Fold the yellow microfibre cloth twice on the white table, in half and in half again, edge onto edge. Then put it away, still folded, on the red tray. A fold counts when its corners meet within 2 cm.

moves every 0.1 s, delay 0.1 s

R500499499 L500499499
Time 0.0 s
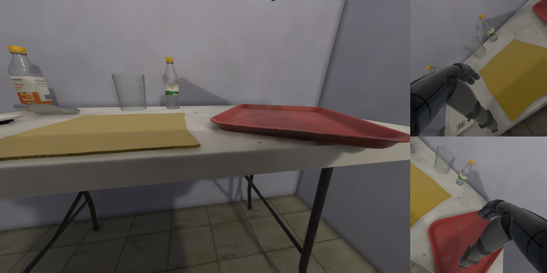C520 R531457318500600500484500599083t517489604i526592607m507592607e606439283 L423471290500600501517501401082t517511604i526408607m507408607e367458230 E491518

E510504
E531512
L501498499 E553519
E559522
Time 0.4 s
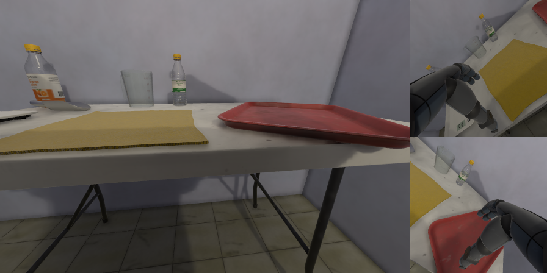C521 R538457315500600500491500600083t517489604i526592607m507592607e610439275 L427470295500600501509500400082t517511604i526408607m507408607e367457240 E495520

E544516
hold
hold
hold
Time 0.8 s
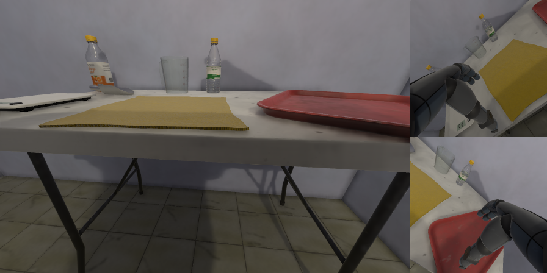C525 R553455307500600500509500600083t517489604i526592607m507592607e617437255 L441468308500600500491500400082t517511604i526408607m507408607e372456264 E506524

hold
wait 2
R491507513t500504501i500495500m500495500 L501505514t500496501i500505500m500505500
R481517528500499500500t500511501i500488500m500488500 L503511530500499500500t500489501i500512500m500512500
R476523537i500488500m500488500 L503515538i500512500m500512500
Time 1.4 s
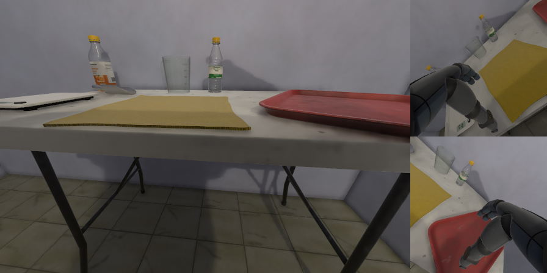C525 R552456310500600500510500600083t517490604i526591607m507591607e616437256 L442469311500600501491501400082t517510604i526409607m507409607e373456266 E506524

R475522537t500513500i500488500m500488500 L503514538t500487500i500512500m500512500
R474521537501499500500t500512500i500488500m500488500 L503513538501499500500t500488500i500512500m500512500
R474522537t500505501i500497500m500498500e472508525 L504513538t500495501i500503500m500502500e513504516
R475523537501499500500t501516499i500489498m500494499e470510524 L504514539500499500500t500484499i500511498m500506499
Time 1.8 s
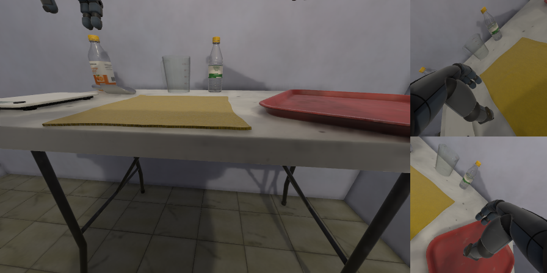C525 R541467326500600500508500600055t517505605i526575607m507575607e605441268 L443476328500600500492500400055t517495606i526425607m507425607e377459272 E506524

R475522537501498500500t500505500i500497500m500498500e469512523 L504514539t500495500i500503500m500502500
R475522537t501515498i500489498m500494499e467514522 L504514539501499500500t501485498i500511498m500506499
R475522537500499501500t500496500i500500501m500500501e464515521 L504513537501498500500t500504500i500500501m500500501
R475523537500499501500i500501500m500501500 L503514535i500499500m500499500
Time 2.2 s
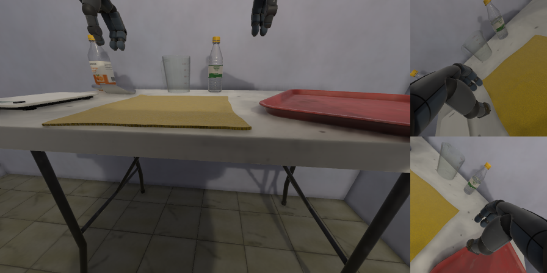C525 R529477343500600500506500600038t517516605i526569606m507569606e591445278 L445482346500600500493500400038t517484605i526431606m507431606e384461279 E506524

R475523537 L503514535501499500500
R476524536501499500500i500501500m500501500 L504516536501499500500i500499500m500499500
R478527535501498500500 L504521537500499500500
R483532532 L503528535
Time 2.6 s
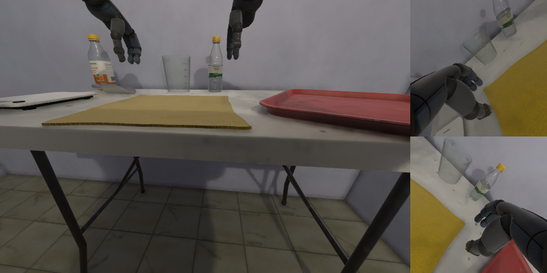C525 R518488360500600499505501600043t517511606i526570606m507570606e573452285 L446489362500600500495500400043t517489606i526430606m507430606e392464286 E506524

R487535528 L503531530
R493534520 L503530521e518512510
R498530513 L502528513
R501517506 L501516506
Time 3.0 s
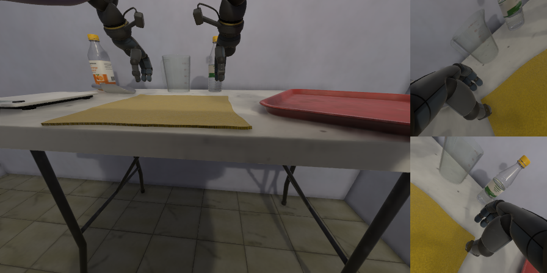C526 R512504372500600499504501600044t517511606i526570606m507570606e556463287 L447503376500600499496499400043t517489606i526430606m507430606e401469292 E506524

L500505501
R501498497
hold
hold
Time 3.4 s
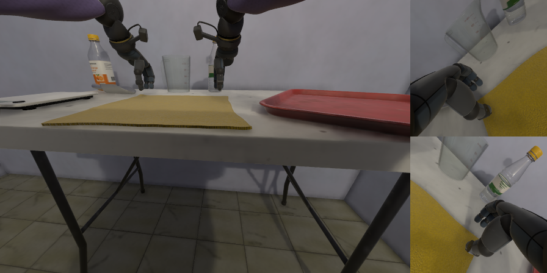C525 R512509375500600500504500600044t517511606i526570606m507570606e553466287 L447508378500600500496500400043t517489606i526430606m507430606e402471292 E506524

hold
hold
R502497495 L501496498
hold
hold
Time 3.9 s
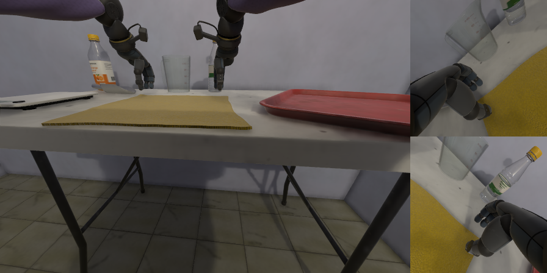C525 R512508374500600500504500600044t517511606i526570606m507570606e554466287 L447507378501600500496500400043t517489606i526430606m507430606e402471292 E506524

L501498498
hold
R501499497 L501499498
R500507496 L500507497500499501500
R499516494 L499515497
R499518495 L499517498
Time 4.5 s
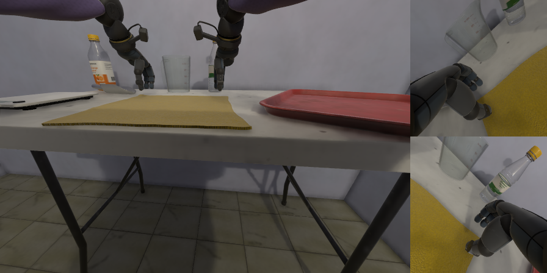C525 R512510374500600500504500600044t517511606i526570606m507570606e555466288 L447509377500600500496500400043t517489606i526430606m507430606e402471292 E506524

R500515496e498508500 L500514498
R501508497e497504500 L501508498
Re496504500 L501505498500500500500
hold
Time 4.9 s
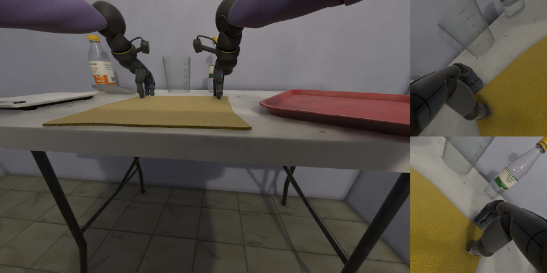C525 R511516373500600500504500600043t517512605i526570606m507570606e556469288 L447514377500600500497500400043t516489605i526430606m507430606e401474292 E506524

Rt499498500
Rt499504500i500495500m500495500 L500504499t501495500i500505500m500505500
R501501498t499505500 L500501498
R501499497t500505500i500495500m500495500 L500498497i500505500m500505500
